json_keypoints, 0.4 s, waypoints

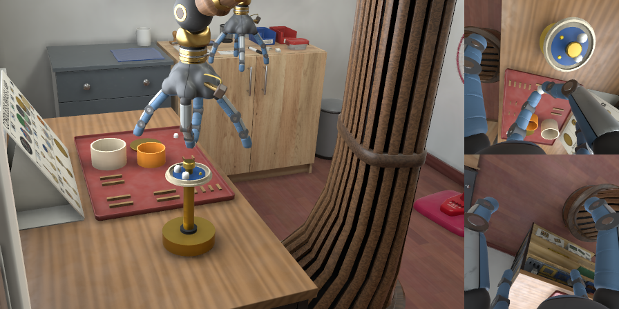R 297 -499 160, 0 0 -100, 0 100 0, 195, tips 0 -110 179, 109 0 179, 0 109 179, -109 0 179. L 498 424 218, 0 0 -100, 26 97 0, 9, tips 0 14 179, 126 0 171, 0 -15 179, -126 0 172. Base. Camera 520 1506 681, -10 -90 -42, -100 9 4
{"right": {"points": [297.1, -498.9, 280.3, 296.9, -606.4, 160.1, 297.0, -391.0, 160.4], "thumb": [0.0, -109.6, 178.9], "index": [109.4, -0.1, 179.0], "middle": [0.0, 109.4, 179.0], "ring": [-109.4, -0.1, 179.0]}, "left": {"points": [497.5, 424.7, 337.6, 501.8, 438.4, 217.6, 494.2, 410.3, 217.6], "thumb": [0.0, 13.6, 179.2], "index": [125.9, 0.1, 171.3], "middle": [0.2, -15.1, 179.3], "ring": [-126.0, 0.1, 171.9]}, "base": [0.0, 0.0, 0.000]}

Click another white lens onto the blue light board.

{"right": {"points": [297.4, -499.2, 279.9, 297.4, -606.8, 159.8, 297.4, -391.4, 160.0], "index": [109.3, -0.1, 179.0], "middle": [0.0, 109.3, 179.0], "ring": [-109.3, -0.1, 179.0]}, "left": {"points": [483.1, 512.2, 353.4, 486.7, 522.1, 233.4, 481.0, 502.9, 233.4], "thumb": [0.0, 8.6, 176.6], "index": [126.0, 0.1, 171.3], "middle": [0.1, -7.7, 175.6], "ring": [-126.6, 0.1, 171.7]}, "base": [-0.1, 0.1, 0.000]}
